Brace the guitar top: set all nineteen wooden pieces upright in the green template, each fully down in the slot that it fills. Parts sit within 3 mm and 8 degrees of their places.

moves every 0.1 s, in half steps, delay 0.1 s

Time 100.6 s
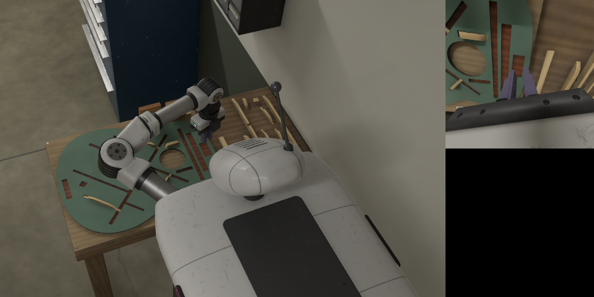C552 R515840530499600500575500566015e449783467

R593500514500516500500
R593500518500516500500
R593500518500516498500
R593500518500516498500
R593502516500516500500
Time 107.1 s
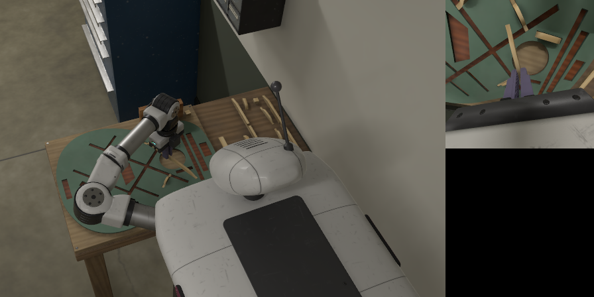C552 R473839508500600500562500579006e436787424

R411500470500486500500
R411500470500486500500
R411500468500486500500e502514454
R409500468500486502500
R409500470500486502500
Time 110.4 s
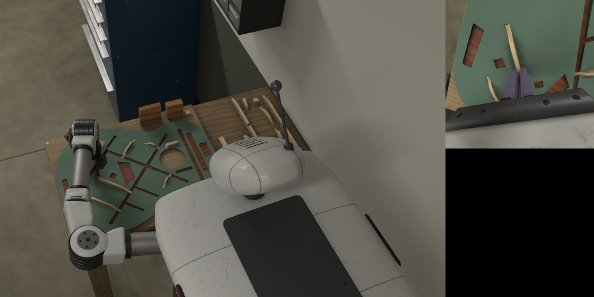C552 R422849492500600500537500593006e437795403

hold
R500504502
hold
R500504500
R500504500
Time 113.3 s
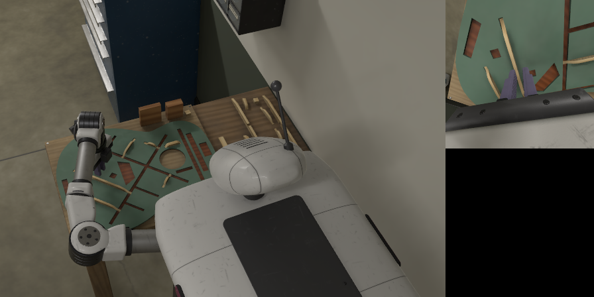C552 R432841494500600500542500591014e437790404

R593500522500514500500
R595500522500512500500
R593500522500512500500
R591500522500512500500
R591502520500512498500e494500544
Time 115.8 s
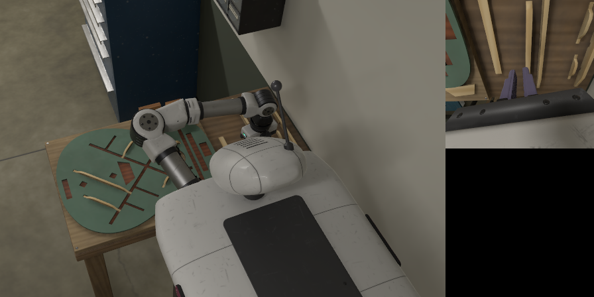C552 R555841520499600500585501553014e472777491

R591500522500512500500e578508555
R593498522502514500500
R591500520502514500500
R577510517500510498500
R559524515500508498500
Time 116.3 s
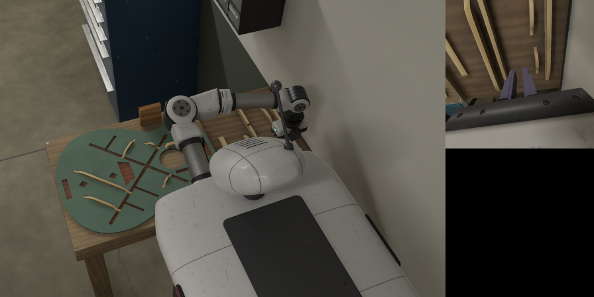C552 R580841526499600500591501542014e494779503

R534534509
R514536503
R502528500
R500518500
hold
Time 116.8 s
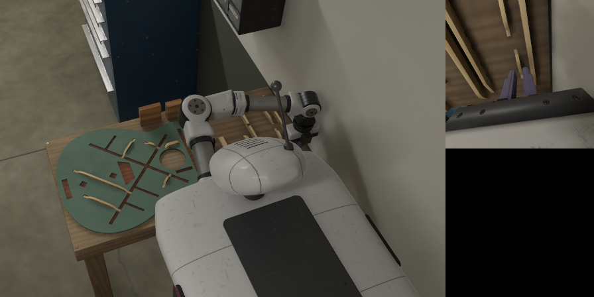C552 R586849527500600500592500540014e498783506

hold
hold
R498502500
R498506500
R500508500
R500510500
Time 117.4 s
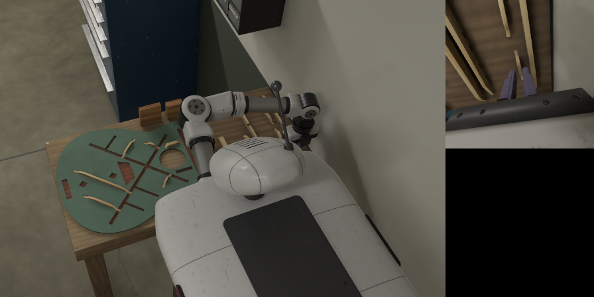C552 R586850527500600500592500540014e498783506

R500510498
R500510498
R500508500
R500508500
R500510500
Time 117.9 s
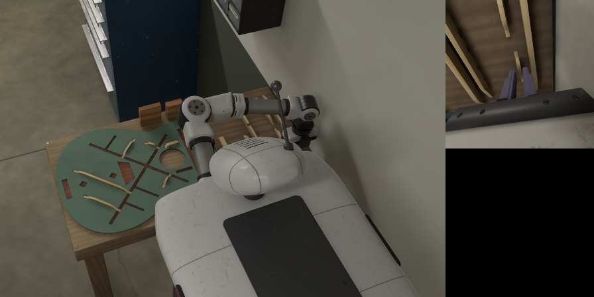C552 R586853527500600500592500540014e498784506

R500510500
R500510500
R500508500
R500506500
hold
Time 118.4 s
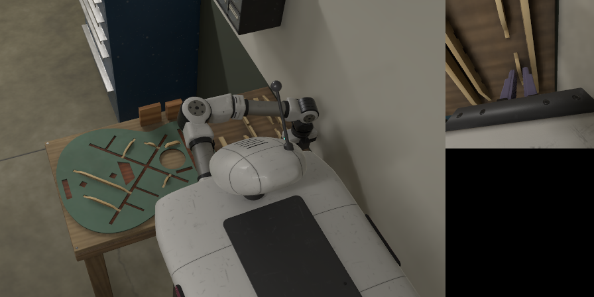C552 R586855527500600500592500540014e498786507

hold
R502500500500500500486
hold
hold
hold
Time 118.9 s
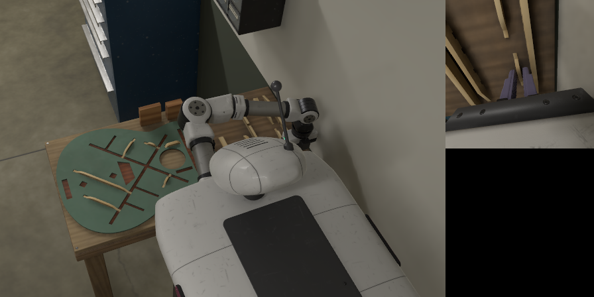C552 R587855527500600500592500540014e498786507

hold
hold
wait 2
R498492500
R498484500
R500472500
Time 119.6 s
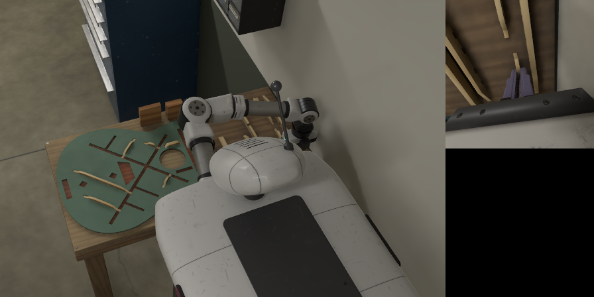C552 R586854527500600500592500540006e498785506

R500460500
R494448496
R482444491500498500500
R457456480500494500500
R433472469500488500500e435486467
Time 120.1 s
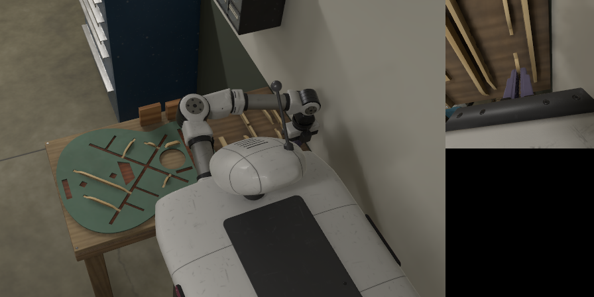C552 R582841525500600501591500541006e493778503

R420488461498486500500
R414498458498486502500
R412500458500484502500
R412500458500484500500
R414500460498486500500
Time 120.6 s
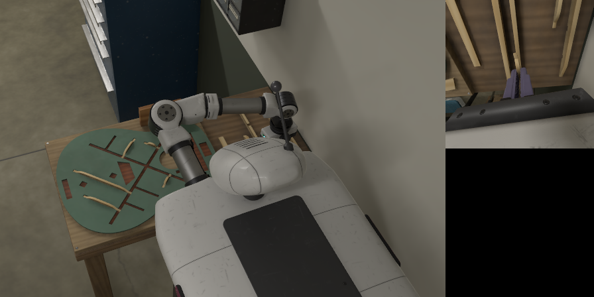C552 R559840514500600501584499554006e471776489

R414502460498486500500e425504433
R412500462498484502500e427508425
R412500460500484502500e431508417
R412500460500486500500e434508411
R414500460498486500500e438510405
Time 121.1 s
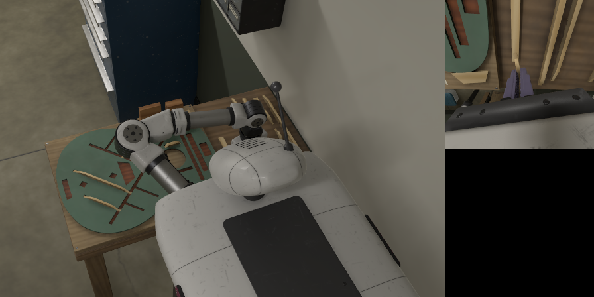C552 R537840505500600501577500564006e451777468

R414502460498486500500e446514400
R414502460500486502500e452516394
R412500460500484502500e459516390
R412502458498484500500
R414502460498486500500
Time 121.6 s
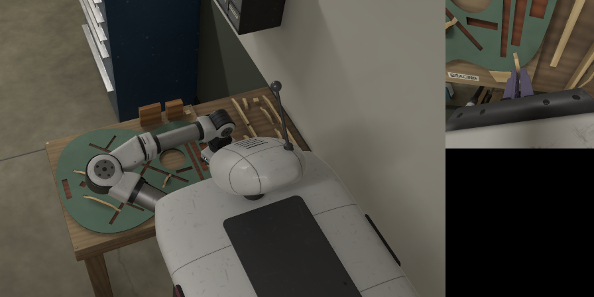C552 R511840494500600500566500575006e438782438

R414500460500486502500
R414498460500484502500
R414498458500484500500
R412498458500486500500e508530394
R412498458498486502500e512530400
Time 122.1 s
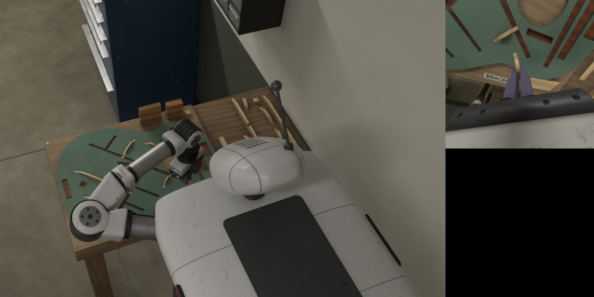C552 R487840483501600501555499584006e437789407

R412500460498486502500
R412500460500484502500
R412500458500484500500
R416502460500486500500
R427506465500488502500
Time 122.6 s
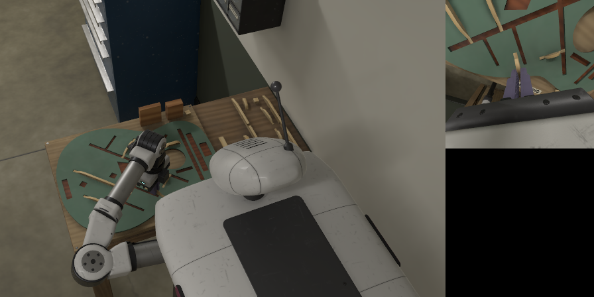C552 R466840473501600500544499590006e443795385

R441512471500490502500e522498459
R461522482e519480471
R480532491500496500500e511488484
R494530498
R500520500
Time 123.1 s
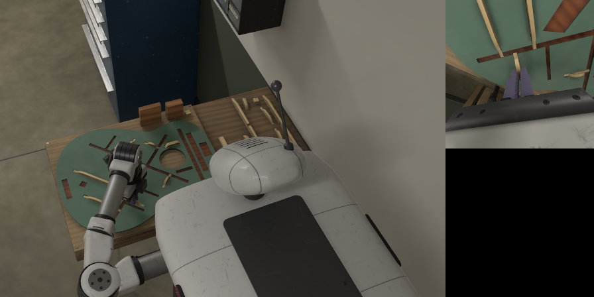C552 R454845468500600500538500593006e446794378

R500512500
R500506500
R500504500
R500504500
R500506500
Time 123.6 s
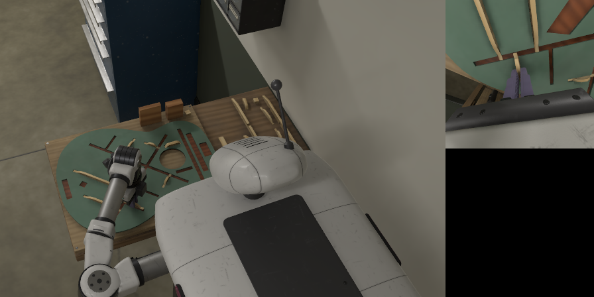C552 R454848468500600500538500593006e446796377

hold
R500502500
hold
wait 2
R502500500
hold
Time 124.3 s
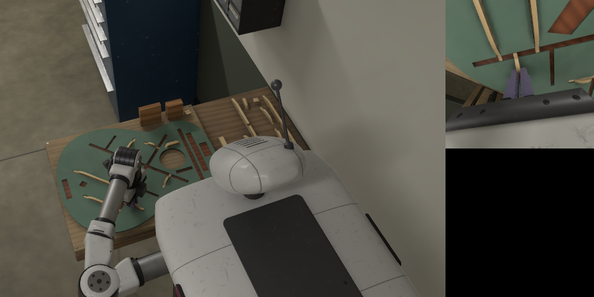C552 R454849468500600500538500593006e446796377

R500502500
R500504500
hold
R500502500
R500504498
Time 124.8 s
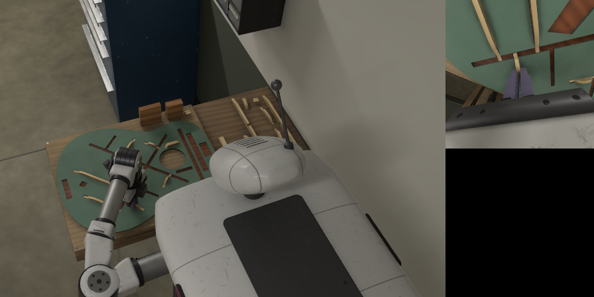C552 R455849468500600500538500593006e446796377

hold
R500502500
R500504502
hold
R500504500
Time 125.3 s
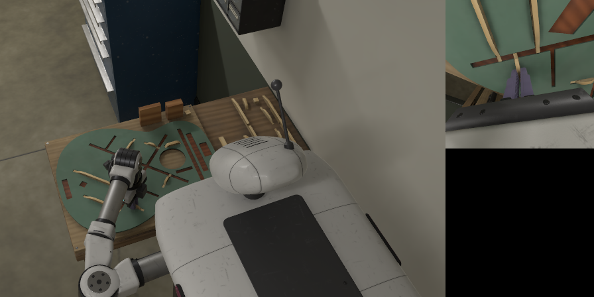C552 R455850468500600500538500593006e446797377

R500500500
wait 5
R500500500500500500514
R500500500500500500508
hold
hold
hold
hold
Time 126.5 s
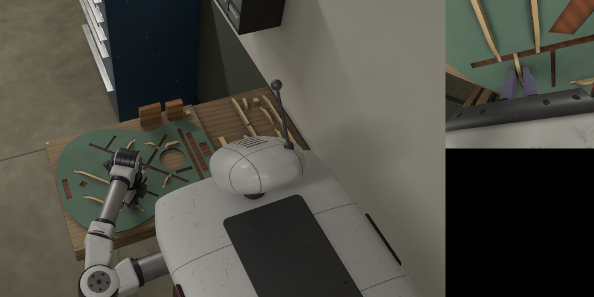C552 R455850468500600500538500593014e446797377

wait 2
R500492500
R502482500
R502470500
R506464504500502500500
R523466517500506500500
R543474532498508500500
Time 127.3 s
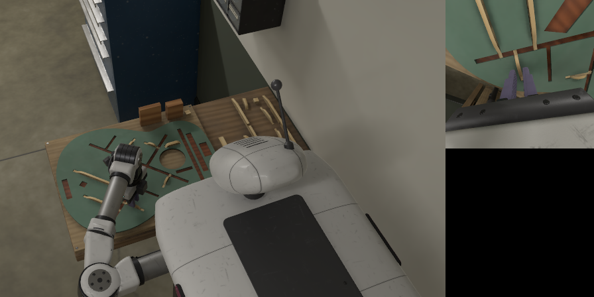C552 R456843469500600500539500592014e446792379

R560486545500512500500
R572496551500516500500
R576498553500516500500
R578498553500516500500
R578500553500516500500e476488595
